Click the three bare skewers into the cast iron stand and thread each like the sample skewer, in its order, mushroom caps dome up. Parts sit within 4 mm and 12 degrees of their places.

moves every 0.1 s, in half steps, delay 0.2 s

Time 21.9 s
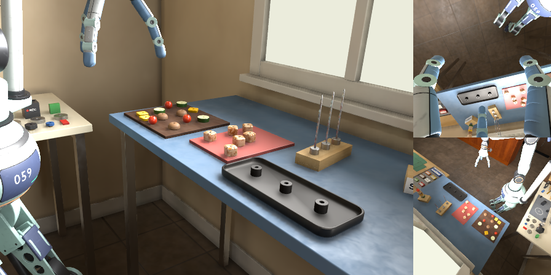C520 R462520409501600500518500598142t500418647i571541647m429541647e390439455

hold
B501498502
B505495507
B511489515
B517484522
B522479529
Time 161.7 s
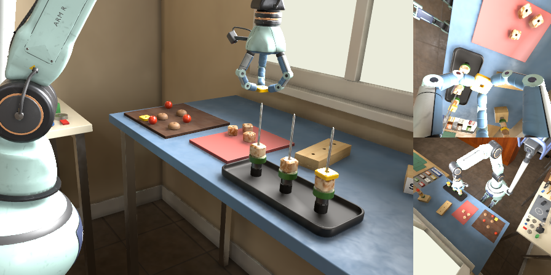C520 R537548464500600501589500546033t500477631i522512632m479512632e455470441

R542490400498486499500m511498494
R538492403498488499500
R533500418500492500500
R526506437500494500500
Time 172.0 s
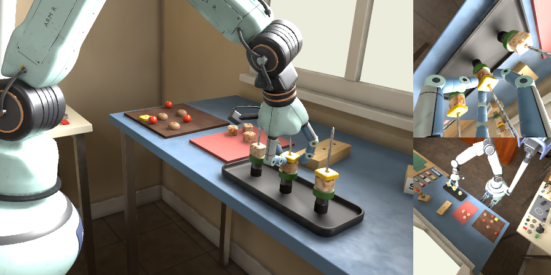C520 R545575427524592530558462572035t500484633i526515648m474515648e459471428

Ri495497499m505497499
Ri495498499m505498499
Ri494498499m506498499
Ri493498498m506498498
Ri493499498m507499498
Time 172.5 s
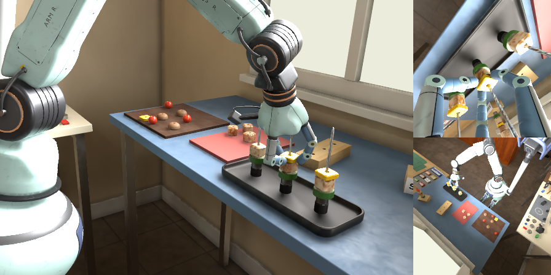C520 R545575428524592530558462572029t500484633i523513648m477512647e459471428

Ri493499498
Ri492500498m507499498
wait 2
R497500501500510500500
R496500503500520500500
R496500505500528500500
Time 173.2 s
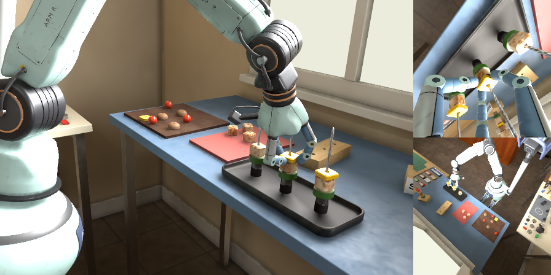C520 R545575427524592530559462572029t500484633i522513648m477513647e458470428

R496500505500530500500
R498500504500524500500
R499500502500516500500
R500500500500508500500
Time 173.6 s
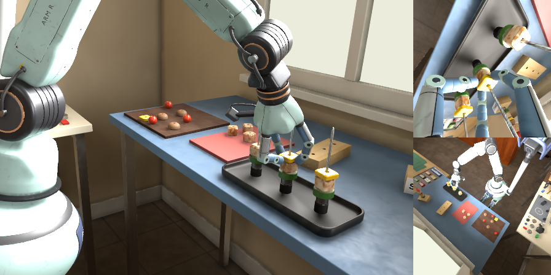C520 R544575428530592524572462558029t500484633i522514648m477513647e455469430

hold
hold
Ri503502500m497502500
hold
Ri503502500
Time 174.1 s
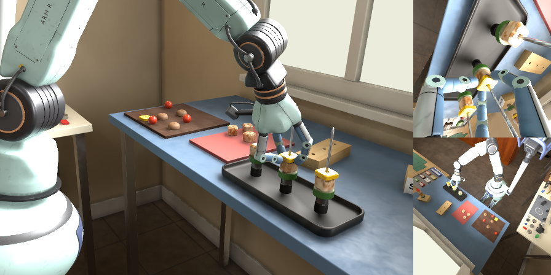C520 R544575428531592523575462554030t500484633i522514648m477513647e454468430

Rm497502500
Rm499501500
Ri500500499
Rm500500499
hold
Ri501500500
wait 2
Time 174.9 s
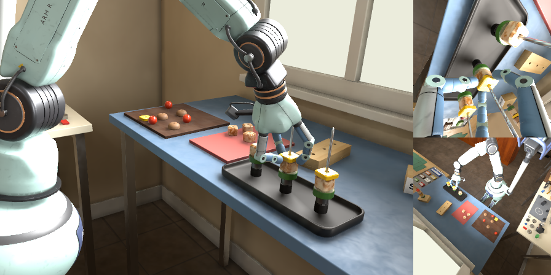C520 R544575428531592523575462554035t500484633i526515647m474515647e454468430

R478480485t500485504i503501487m498501487
R456462476t500481503
R438462499497500501500m496502492
R430472530496500505500m497502496
R432488563497500507500t500498500
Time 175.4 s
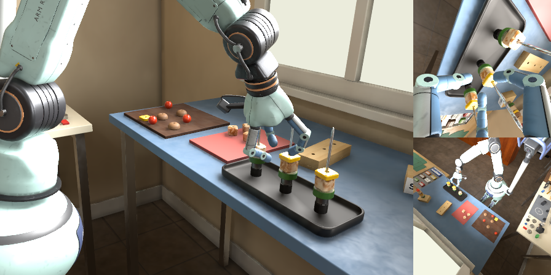C520 R538569425531592523575461554045t500469636i527515636m474515635e449466430

R438502583496500509500t500501498
R442508592494500508500t500501500i498499499m503499499
R442510592495500506500t500502498i500500499m500500501
R440510591497500507500
